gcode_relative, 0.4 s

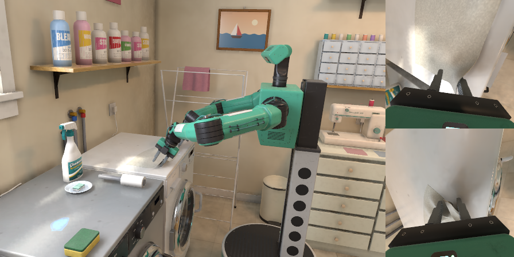R 628 -22 26, 50 0 -87, -86 -12 -50, 35. L 628 273 27, 50 0 -87, -87 1 -50, 35. Camera 148 1584 603, 22 -94 -27, -97 -24 4

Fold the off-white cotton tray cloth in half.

T1 G91 G1 X-0.9 Y0.9 Z3.8 A0.0 B0.0 C0.0 S34.8
T2 G91 G1 X-0.9 Y-0.2 Z3.8 A0.0 B0.0 C0.0 S34.9
